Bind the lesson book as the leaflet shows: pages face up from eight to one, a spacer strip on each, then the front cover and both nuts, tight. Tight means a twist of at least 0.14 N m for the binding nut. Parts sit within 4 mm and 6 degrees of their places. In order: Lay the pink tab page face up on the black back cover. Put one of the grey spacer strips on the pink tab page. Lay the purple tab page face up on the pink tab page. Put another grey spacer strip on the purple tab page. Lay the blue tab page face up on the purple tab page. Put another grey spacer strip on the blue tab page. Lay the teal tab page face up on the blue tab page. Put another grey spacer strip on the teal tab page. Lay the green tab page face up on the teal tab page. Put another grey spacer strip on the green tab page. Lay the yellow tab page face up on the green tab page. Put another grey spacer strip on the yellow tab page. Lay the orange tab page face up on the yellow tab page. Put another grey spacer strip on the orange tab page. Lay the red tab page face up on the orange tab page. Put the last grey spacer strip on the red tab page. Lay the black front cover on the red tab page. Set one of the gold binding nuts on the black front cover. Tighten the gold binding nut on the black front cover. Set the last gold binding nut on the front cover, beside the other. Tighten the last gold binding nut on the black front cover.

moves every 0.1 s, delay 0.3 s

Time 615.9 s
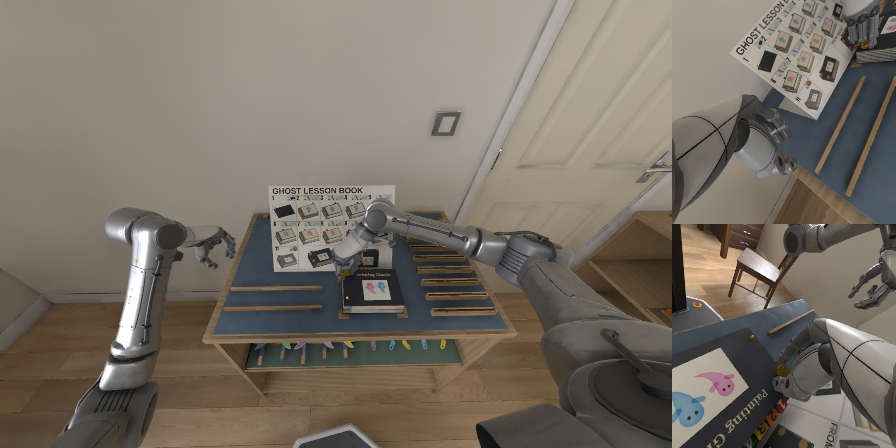C542 R509651359501600499408500460007t516533633i522566635m507548567r489547560e602593324 L416629354501600501450501413033t515474635i526425635m507425636r489457571e403631266 E488541

R500499500501502500500t511528489
Rt511528489
Rt511527489
Rt508520494i498480492
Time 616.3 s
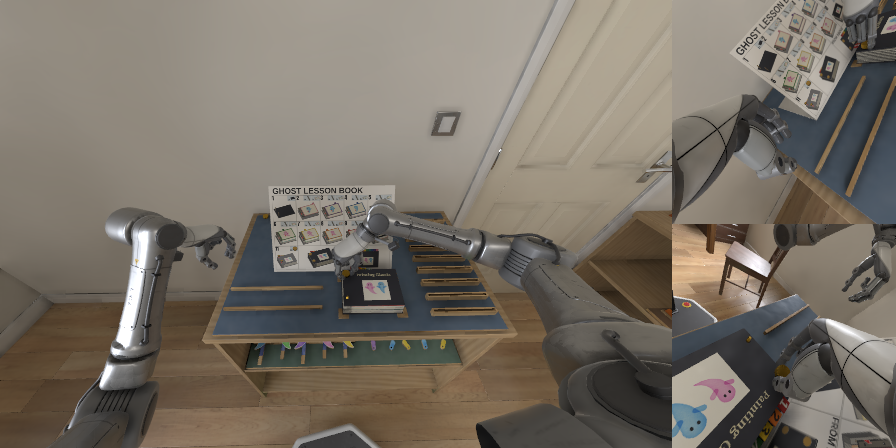C542 R509651359501600499406500467007t516533633i522566635m507548567r489547560e603594323 L416629354501600501450501413033t515474635i526425635m507425636r489457571e403631266 E488541

Rt503506499i499495499
Rt500499500i501500500
Ri502500500
Ri501500499
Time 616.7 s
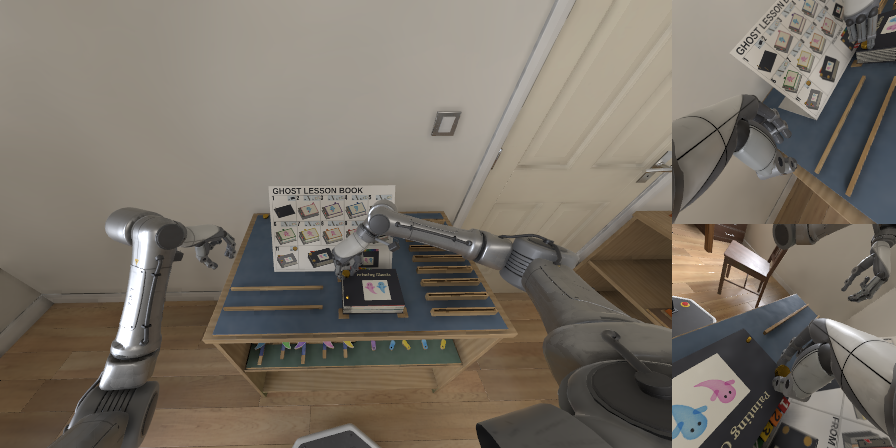C542 R509651359501600499405500468007t516533633i521566635m507548567r489547560e604594322 L416629354501600501450501413033t515474634i526425635m507425636r489457571e403631266 E488541

Rt500500499
Rt499497500i501502500
Rt499492500i499508500m500499504r500498504
Rt498491500i498512500m500498507r500499505
Rt499494500i496508500m500498508r500499506
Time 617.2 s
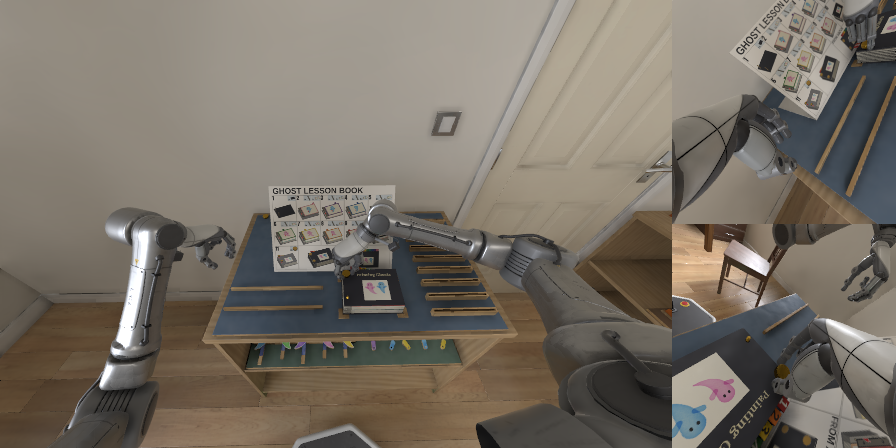C542 R509651359501600500405501468011t515531633i522569635m507548567r489547560e604594322 L416629354501600501450501413033t515474634i526425635m507425636r489457571e403631266 E488541

Ri496503500m500500507r500499506
Rt500500501i497500500m500501505
R500498499t500499501i498500500m500501503r500498504
R500496499m500500502r500499502
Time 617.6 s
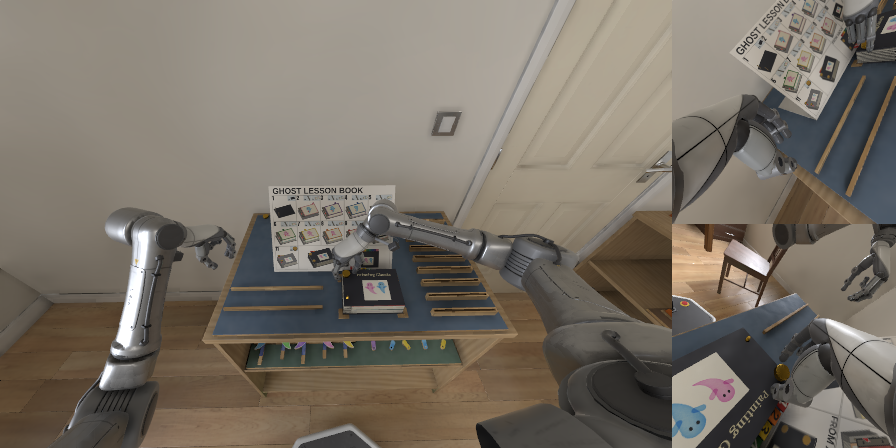C542 R509651359501600500405501468024t514523633i520579635m507546574r489546565e604594322 L416629354501600501450501413033t515474634i526425635m507425636r489457571e403631266 E488541

R500494499t499498500i499502500
R500493498t500497500i500503500
R500494498i500503500
R501496499
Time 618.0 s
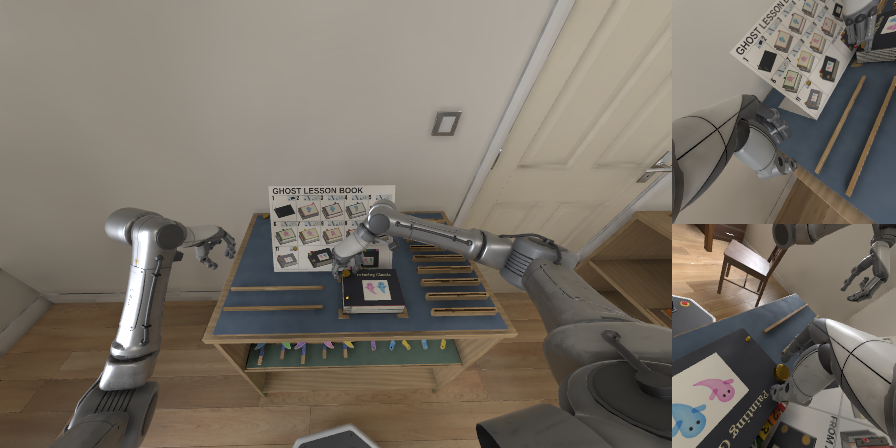C542 R509651359501600500405501468025t514522634i517580635m507547579r489544571e604594322 L416629354501600501450501413033t515474635i526425635m507425636r489457571e403631266 E488541

hold
R500499499
hold
hold
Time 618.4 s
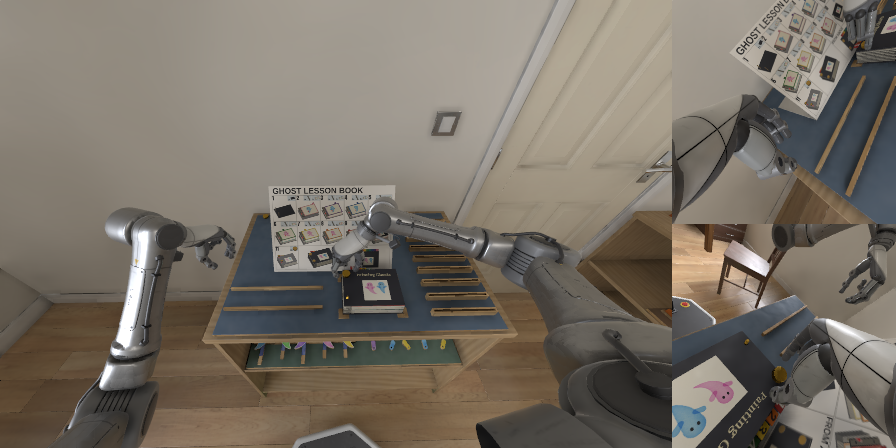C542 R509649359501600500405501468030t513519634i517583635m507547580r489543571e604593323 L416629354501600501450501413033t515474634i526425635m507425636r489457571e403631266 E488541

hold
Rt500499500i500502500m500500501
Rt499492501i502510502m499502515
Rt497482501i505518502m498514537
Rt496478500i507523499m499546549
Rt497480497i506515498m501560536
Ri504510498m502547515
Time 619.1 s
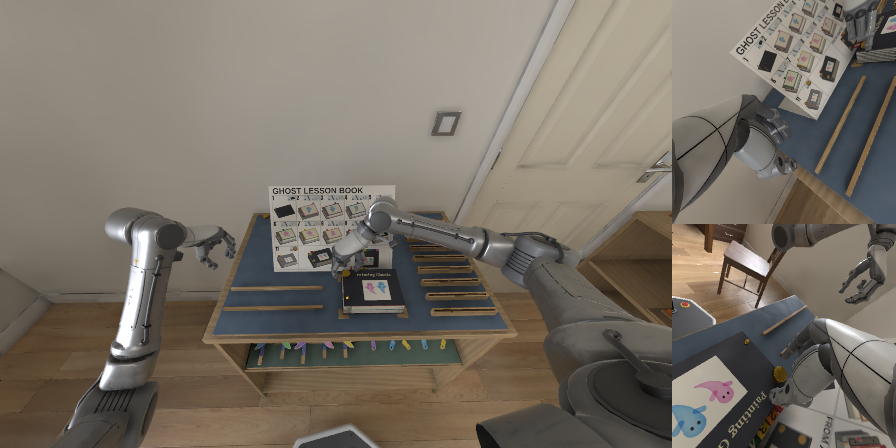C542 R509649359501600500405501468039t512514635i518591637m506547591r489543571e604593323 L416629354501600501450501413033t515474634i526425635m507425636r489457571e403631266 E488541

Rm502523502
Rt500498500
Rt500501501i500499500m500501499
R500499499500499500500t500504501i500498500m500501499
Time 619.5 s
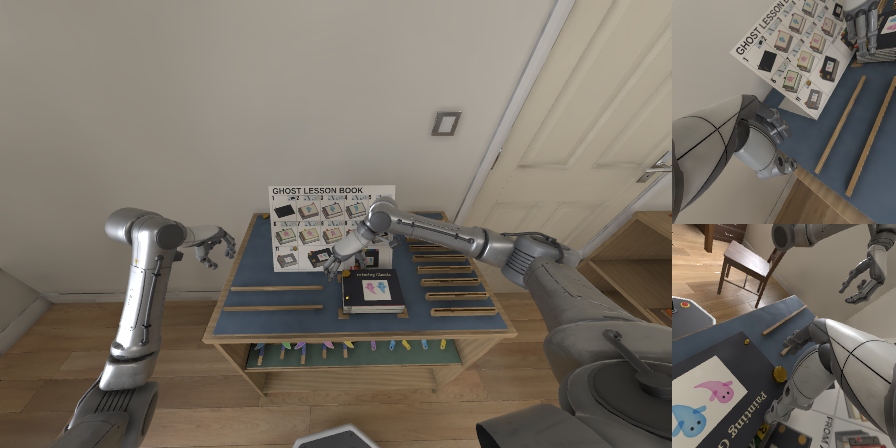C542 R509649359501600500405501468103t509491633i525612635m507608636r489543571e604593323 L416629354501600501450501413033t515474634i526425635m507425636r489457571e403631266 E488541

R500499499500497500500t500510502i500498501m500498500
R500499499500495500500t500502500i500498500m500498500
R500499499500494500500t500502499i500495500m500495500
R500499499500492500500t500502499i500495500m500495500
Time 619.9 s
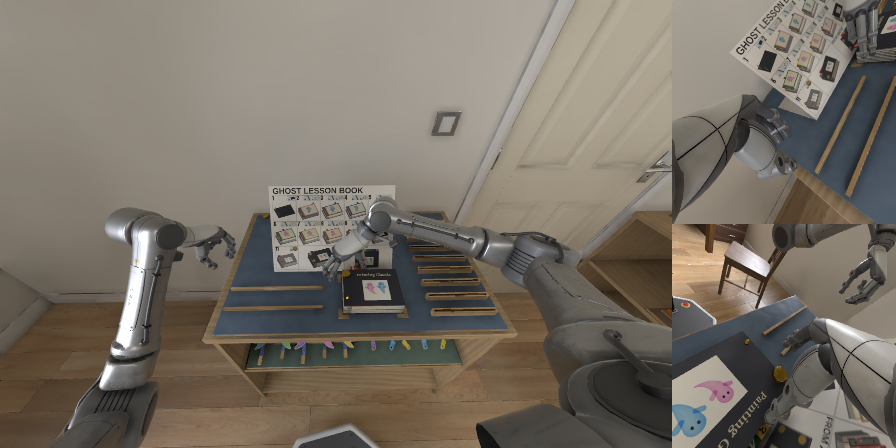C542 R509649359501600500406500467102t509493634i525611635m507612635r489543571e604593323 L416629354501600501450501413033t515474634i526425635m507425636r489457571e403631266 E488541

R500499499501491500500t501504500i500495500m500495500
R500499499501489500500t501506500i500495500m500495500
R500499498500489500500t501505500i500495500m500495500
R500499498500489500500t501506500i501495500m500495500
